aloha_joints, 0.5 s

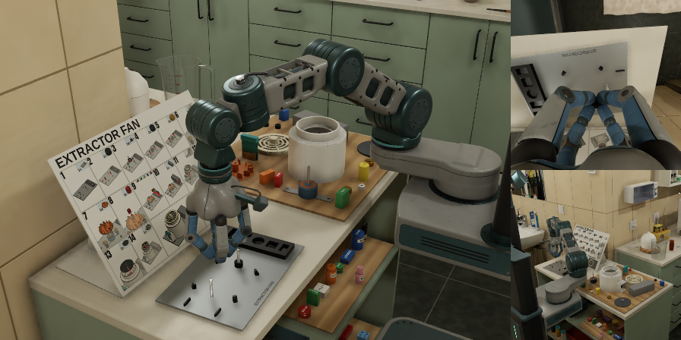R joints -5 -66 49 54 1 77 29, 390 494 104, 0 -1 -100, 75 66 0, 12, tips 0 -14 157, 15 0 157, 0 17 157, -16 0 157. Torso joints 522. Base. Camera -175 1286 797, 46 -75 -47, -86 -51 -1
[-0.087, -1.155, 0.859, 0.949, 0.011, 1.339, 0.506, 0.07, 0.000, -0.014, 0.157, 0.015, 0.000, 0.157, 0.000, 0.017, 0.157, -0.016, 0.000, 0.157, 0.522, 0.000, 0.000, 0.000]

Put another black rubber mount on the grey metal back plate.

[-0.201, -1.039, 0.936, 0.861, 0.025, 1.346, 0.488, 0.00, 0.000, -0.005, 0.152, 0.000, 0.000, 0.149, 0.000, 0.003, 0.149, 0.000, 0.000, 0.149, 0.522, 0.000, 0.000, 0.000]
